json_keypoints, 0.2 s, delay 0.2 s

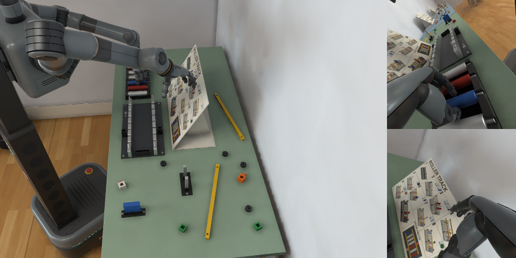R 409 -428 1090, 0 0 -100, 100 0 0, 96, tips 17 -13 122, 29 106 123, 6 107 125, -18 107 121. L 515 13 813, 0 0 -100, 36 93 0, 13, tips 17 -26 123, 25 -67 125, 6 -44 75, -13 -40 67. Base. Camera -238 -1217 1932, 47 50 -72, 74 -68 1
{"right": {"points": [408.3, -427.7, 1210.3, 350.6, -427.8, 1090.2, 466.6, -427.7, 1090.5], "thumb": [16.8, -12.7, 121.9], "index": [29.1, 106.0, 123.5], "middle": [5.6, 107.0, 124.6], "ring": [-18.0, 106.8, 121.1]}, "left": {"points": [514.0, 12.9, 933.2, 520.5, 28.1, 813.2, 508.8, -2.7, 813.2], "thumb": [17.0, -25.9, 123.3], "index": [25.3, -67.0, 124.9], "middle": [5.6, -43.8, 75.0], "ring": [-13.1, -40.2, 66.8]}, "base": [0.0, 0.0, 0.000]}

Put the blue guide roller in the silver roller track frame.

{"right": {"points": [408.1, -427.8, 1210.4, 350.4, -427.9, 1090.2, 466.4, -427.8, 1090.5]}, "left": {"points": [514.3, 12.5, 927.2, 521.2, 27.9, 807.2, 509.3, -3.3, 807.2], "thumb": [17.1, -25.7, 123.3], "index": [25.1, -67.4, 124.4], "ring": [-13.1, -40.2, 67.1]}}
